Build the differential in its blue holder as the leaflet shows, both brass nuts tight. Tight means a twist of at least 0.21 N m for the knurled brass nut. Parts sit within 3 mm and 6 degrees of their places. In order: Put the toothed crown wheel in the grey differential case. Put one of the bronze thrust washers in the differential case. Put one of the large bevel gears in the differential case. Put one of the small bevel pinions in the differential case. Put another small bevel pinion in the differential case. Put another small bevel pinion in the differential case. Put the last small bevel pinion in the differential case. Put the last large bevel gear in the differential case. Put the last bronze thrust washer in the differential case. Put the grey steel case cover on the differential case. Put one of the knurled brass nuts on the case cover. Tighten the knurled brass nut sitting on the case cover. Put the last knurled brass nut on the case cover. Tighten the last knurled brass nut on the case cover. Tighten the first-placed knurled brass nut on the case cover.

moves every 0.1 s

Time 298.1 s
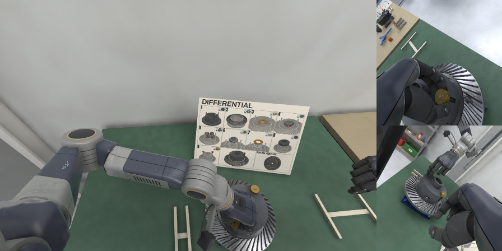C548 R618620298466594497407466485005t515532624i516561625m507543574r490541566l479539560e630571240 L535640281502600500401502516025t515473625i524434625m506433625r490460566l479461560e436593310

L495500500500516501500t502477492i498510497m499511495r500500497l501500497
L493500502500527500500t504468487i498516495m499516493l501500497
L493499503500532500500t503470487i498518493m499518492r500500497l501500497
L493499503500533500500i497521492m500519492r500500497
L494499503500533500500t498474488m501520491l500500498
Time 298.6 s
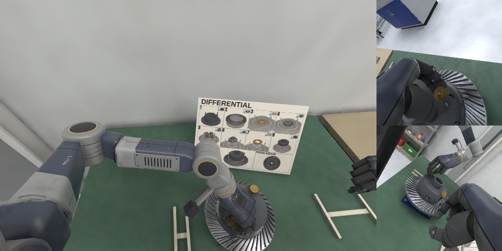C548 R618621298466594496407466485005t515532624i516561625m507543574r490541566l479539560e629571240 L533640283502600499422502562016t521464622i524433625m504433625r490460562l479461555e437589313

L495499504500529500500t496476489r500500497l500500498
L496499503501517501500t494476489i497522492l500499498
L495499503501506501500
Lt490476489r500499498l500499498
hold
